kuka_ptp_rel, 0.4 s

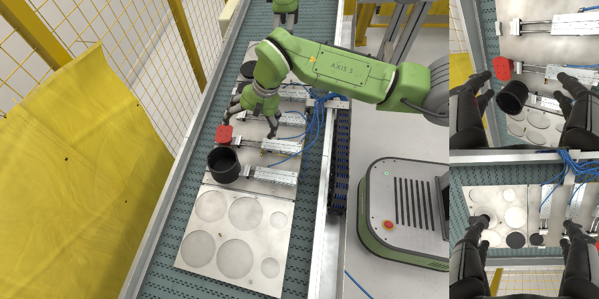R joints -6 43 6 69 104 166 20, 633 -142 188, 0 0 -100, 0 100 0, 126, tips 18 -74 147, 18 74 147, -18 74 147, -18 -74 147. L joints -5 20 38 47 31 -103 37, 686 150 116, 33 0 -94, -94 0 -33, 109, tips 19 63 146, 18 -62 147, -18 -63 147, -18 63 147. Torso joints 745. Camera 530 572 695, 29 -47 -83, -95 -27 -18

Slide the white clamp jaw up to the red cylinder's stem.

END
